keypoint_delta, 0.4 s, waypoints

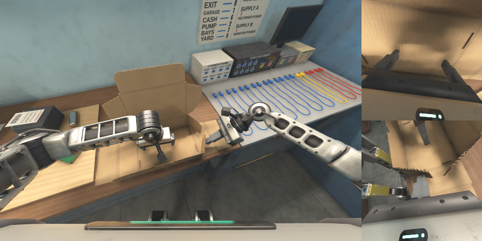R 113 448 245, -70 70 -13, -18 0 98, 0. L -95 480 242, -4 98 18, -98 0 -19, 110. Base. Head 0 52. Camera 496, 0 79 62, 100 0 0

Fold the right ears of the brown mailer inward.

R467498510504499487501499486 L501506499501500499501500497 B500500500
